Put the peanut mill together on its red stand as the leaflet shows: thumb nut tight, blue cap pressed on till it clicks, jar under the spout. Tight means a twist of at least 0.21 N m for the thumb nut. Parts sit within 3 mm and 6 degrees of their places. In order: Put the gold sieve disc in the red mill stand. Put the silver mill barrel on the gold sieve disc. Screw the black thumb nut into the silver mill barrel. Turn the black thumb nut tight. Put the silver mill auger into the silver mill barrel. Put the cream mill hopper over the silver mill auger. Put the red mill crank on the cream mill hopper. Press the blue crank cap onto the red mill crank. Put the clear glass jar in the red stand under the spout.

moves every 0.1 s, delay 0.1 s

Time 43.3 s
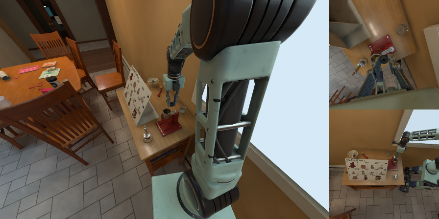C548 R509616373500600499595500530026e517505296 E492548

R516507506500486499500
R514511506500491500500
R511515505500496500500
R506515502
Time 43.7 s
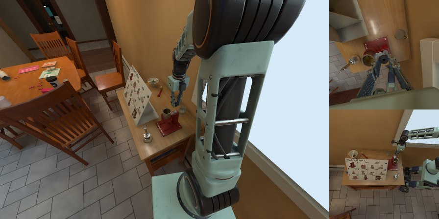C548 R515620376500600499589500546026e519506299 E492548

R502511500
R500505499501500500500
hold
hold
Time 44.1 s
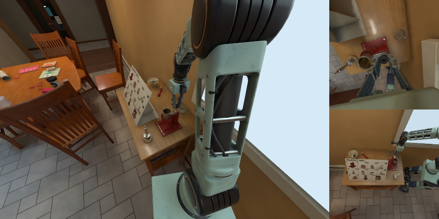C548 R516624376500600500589500546026e519507301 E492548

R500500500
hold
R500501500
R500502500
R500503500
R500504500
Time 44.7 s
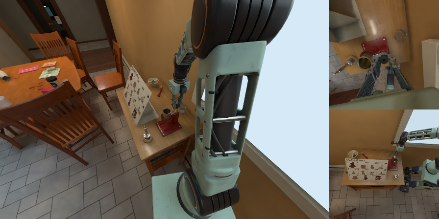C548 R516625376500600500589500546026e518507302 E492548

R499504500
R499504500500499500500
R499504500
R500505500
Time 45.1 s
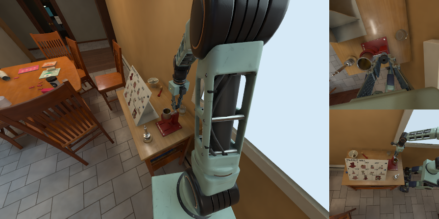C548 R516626376500600500588500547026e518508302 E492548

R500505500
R500504500
R500504500
R500504500
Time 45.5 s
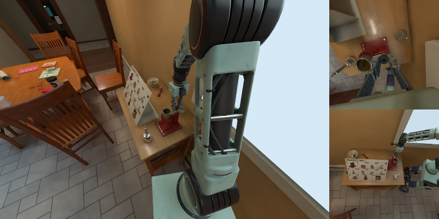C548 R516628376500600500588500547026e518508304 E492548

R500504500
R500504500
R500504500
R500504500
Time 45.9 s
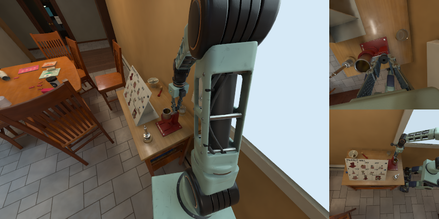C548 R516630376500600500588500547026e518509304 E492548

R500505500
R500505500
R500504500
R500504500
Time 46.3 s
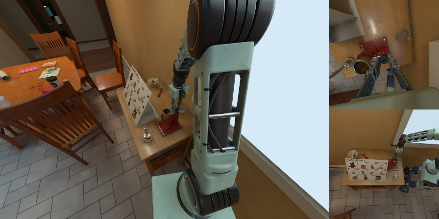C548 R516632376500600500588500547026e518509306 E492548

R500504500
R500500500
hold
hold
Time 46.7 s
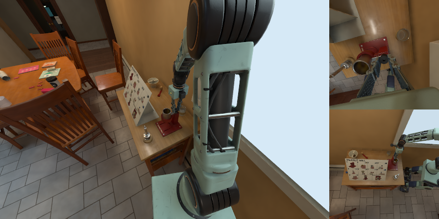C548 R516633376500600500588500547026e518509306 E492548

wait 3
R500500501499502500500
R500501501499509500500
R500501500500518500500
R500502500500528500500
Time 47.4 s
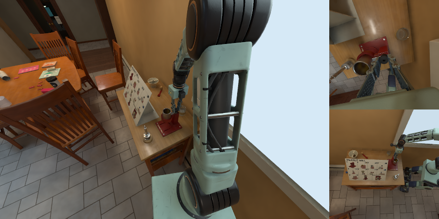C548 R516633376500600499591500542025e517510306 E492548

R499502500500534500500
R499502500500537500500
R499501500500537500500
R499501500500537500500
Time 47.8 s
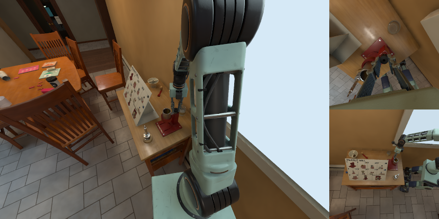C548 R516633376500600499600500495025e515510306 E492548

R499502500500537500500
R499502501500537500500
R499502501500537500500
R499501501500537500500
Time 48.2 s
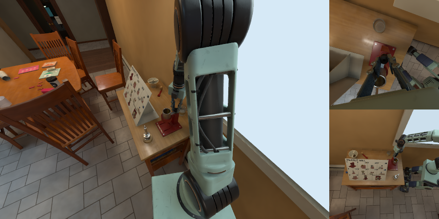C548 R515633376499600499582500443025e512510306 E492548

R499501501500537500500
R499501501500537500500
R499502501500537500500
R499501501500537500500
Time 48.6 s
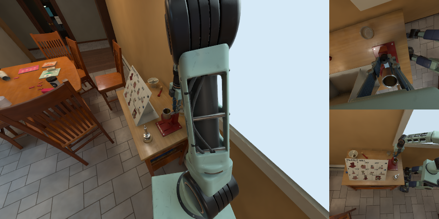C548 R515633376499600499540500408025e508511306 E492548

R499501501499537500500
R499502501499537500500
R499502502499537499500
R499501502499536499500
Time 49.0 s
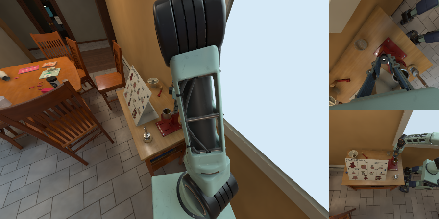C548 R515633376499600500484500401025e504512306 E492548

R500501502499536500500
R500501501500537500500
R500501501500537500500
R500502502499537500500
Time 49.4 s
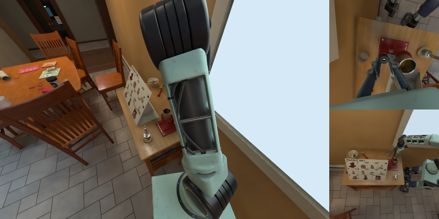C548 R515633376499600500435500424025e500513306 E492548

R500501502499537500500
R500501501500537500500
R500501501500535500500
R500501501500527500500
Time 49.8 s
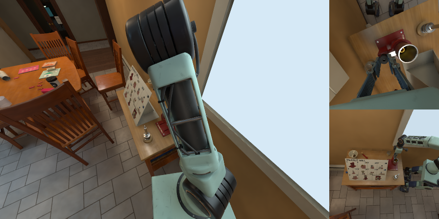C548 R515633376499600500405499470025e495515306 E492548

R500502501500518500500
R500502501500509500500
hold
hold
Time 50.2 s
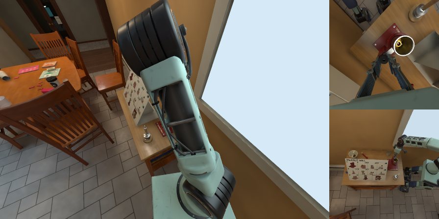C548 R515633377500600500400500500025e492516306 E492548

R500500500500500500500
hold
hold
hold
R500500501500500500515
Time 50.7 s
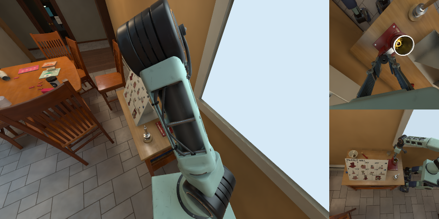C548 R515633376500600500400500500025e492516306 E492548

R500500500500500500510
hold
R500500500
R500500500500498500500
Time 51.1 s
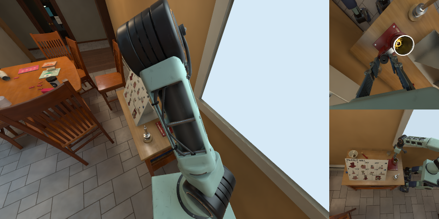C548 R515633376500600500400500500035e492516306 E492548

R500501500500492500500
R500501500500484500500
R500501500500472500500
R500500500500462500500
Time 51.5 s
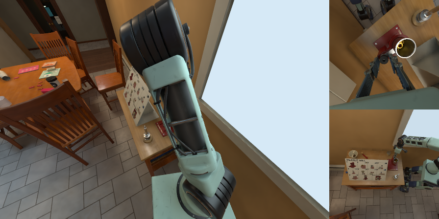C548 R515633376500600500402500483035e493516306 E492548

R500500500500454500500
R500500500500449500500
R500500500500446501500
R500500500500446501500
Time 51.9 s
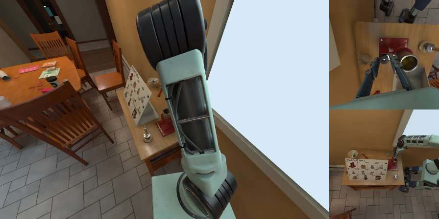C548 R515633376500600500437500422035e500513306 E492548

R500500500500446500500
R500500500500446500500
R500500500500446500500
R500499500500446501500
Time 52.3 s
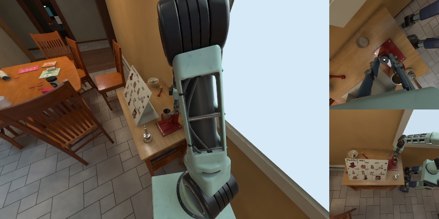C548 R515633376500600499513499401035e506512306 E492548

R500500500500445501500
R500500500500446500500
R500500500500445500500
R500500500500445500500
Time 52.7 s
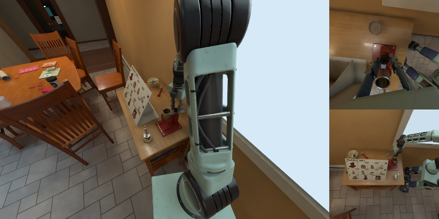C548 R515633376500600499582499443035e512511306 E492548

R500500500500447501500
R500500500500448501500
R500500500500457500500
R500500500500468500500
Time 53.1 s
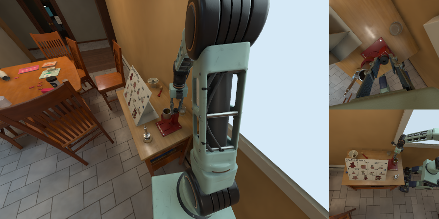C548 R516633376500600499598500518035e517510307 E492548

R500500500500478500500
R500500500500485500500
R500500500500493500500
hold
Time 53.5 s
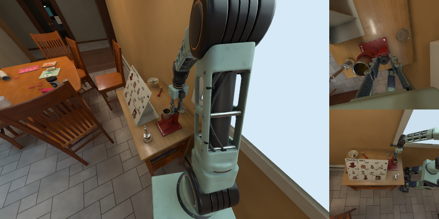C548 R516633376500600499588500547035e519510307 E492548

R500500500500500500500
hold
R500500500500500500465
hold
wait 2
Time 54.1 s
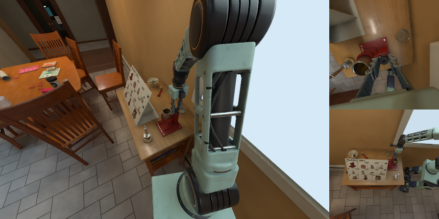C548 R516633376500600499588500547027e519510307 E492548

hold
hold
hold
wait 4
R500500500500504500500
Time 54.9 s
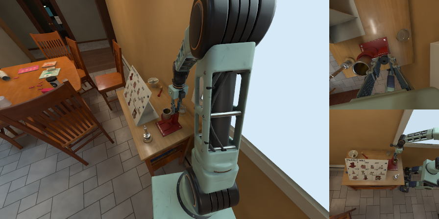C548 R516633376500600499588500547026e519510307 E492548

R500500500500510500500
R500500500500514500500
R500500500500515500500
R500500500500515500500
